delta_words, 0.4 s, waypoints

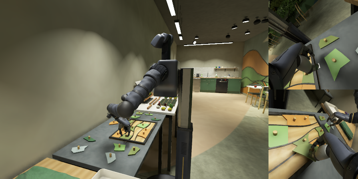R -61 474 1316, -2 100 0, 22 1 -98, 2, tips 15 35 124, 16 59 126, 6 44 65, -10 42 58, -22 42 52. L -70 480 1015, 0 100 1, -98 -1 21, 18, tips 16 -24 125, 15 -70 125, 6 -43 74, -10 -40 66, -21 -39 60. Base. Camera 1354, 0 14 99, 100 0 0

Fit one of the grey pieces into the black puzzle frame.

R right 16 up 1 near 91 tipaway 2 ccw 38 tipleft 3 close 2t501509498i501493497m500500500r500500500l501499500 L left 50 near 106 tipnear 1 cw 12 close 1t500501500i500500500m500500500r500500500l501500500 B500500500
